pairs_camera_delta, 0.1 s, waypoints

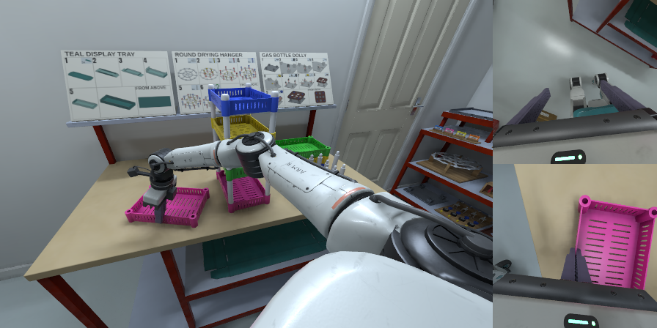R -317 200 661, -28 82 50, 10 -50 86, 2. L -238 281 108, 0 87 50, 63 -39 67, 128. Base. Head -51 30. Camera 529, 0 -87 -50

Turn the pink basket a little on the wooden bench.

R: position x=+10 y=-5 z=-8 rotation rx=-0.2 ry=-5.8 rz=-3.4 grip=-2 | L: position x=+0 y=+0 z=+0 | base forward=+0 left=+0 turn_left=+0.0 | head pan=+0.4 tilt=+0.1
